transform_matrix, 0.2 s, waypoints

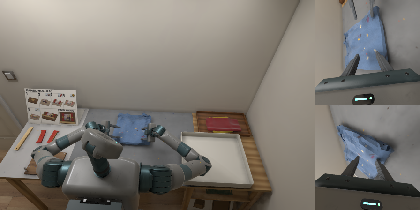R 606 -97 83, 46 49 -74, -85 -1 -53, 64. L 607 95 88, 46 -51 -73, -85 -1 -53, 64. Base. Camera -351 -239 1349, 71 3 -70, 5 -100 2
right matrix: 0.266 -0.848 0.457 0.606 -0.870 -0.007 0.493 -0.097 -0.415 -0.529 -0.740 0.083; gripper: 0.064
left matrix: -0.257 -0.849 0.461 0.607 -0.862 -0.015 -0.507 0.095 0.438 -0.528 -0.728 0.088; gripper: 0.064
base: 0.000 0.000 0.000

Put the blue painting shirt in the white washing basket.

right matrix: 0.288 -0.807 0.515 0.559 -0.880 -0.010 0.475 -0.090 -0.378 -0.590 -0.713 0.078
left matrix: -0.283 -0.810 0.513 0.561 -0.869 -0.009 -0.494 0.087 0.405 -0.586 -0.702 0.082
